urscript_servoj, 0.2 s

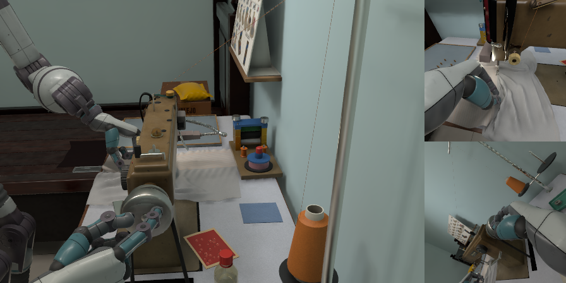R joints 20 19 38 70 101 -95 3, 568 -464 176, -1 100 6, 100 1 -1, 0, tips 44 96 117, 33 134 151, 7 50 81. L joints 14 30 -49 119 -9 -71 100, 482 3 19, 17 -46 -87, -87 -49 9, 0, tips 22 -46 153, 25 -65 153, 9 -54 91. Torso joints 557. Base. Camera 750 -984 547, -3 91 -41, 100 3 -2
servoj([0.3516, 0.3334, 0.6594, 1.2237, 1.7542, -1.6512, 0.0557]) # right
rq_move(255) # right
set_thumb([0.044, 0.096, 0.117]) # right
set_index([0.033, 0.134, 0.151]) # right
set_middle([0.007, 0.050, 0.081]) # right
servoj([0.2442, 0.5161, -0.8611, 2.0763, -0.1649, -1.2355, 1.7391]) # left
rq_move(255) # left
set_thumb([0.022, -0.046, 0.153]) # left
set_index([0.025, -0.065, 0.153]) # left
set_middle([0.009, -0.054, 0.091]) # left
set_torso([0.557])
set_base([0.000, 0.000, 0.0000])

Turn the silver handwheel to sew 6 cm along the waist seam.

servoj([0.2985, 0.3256, 0.6714, 1.2908, 1.7867, -1.7242, 0.0669]) # right
rq_move(254) # right
set_thumb([0.044, 0.095, 0.117]) # right
set_index([0.035, 0.127, 0.153]) # right
servoj([0.2421, 0.5169, -0.8614, 2.0683, -0.1688, -1.2283, 1.7417]) # left
set_thumb([0.021, -0.046, 0.153]) # left
set_index([0.024, -0.070, 0.155]) # left
set_base([0.000, 0.000, 0.0010])
